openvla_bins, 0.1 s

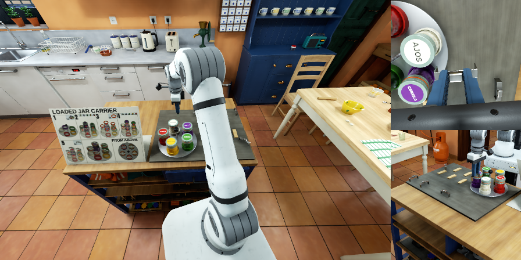R -104 -124 834, 0 67 74, -5 -74 67, 21. Camera 686, 0 -68 -73

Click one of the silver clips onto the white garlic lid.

123 138 120 128 129 129 24
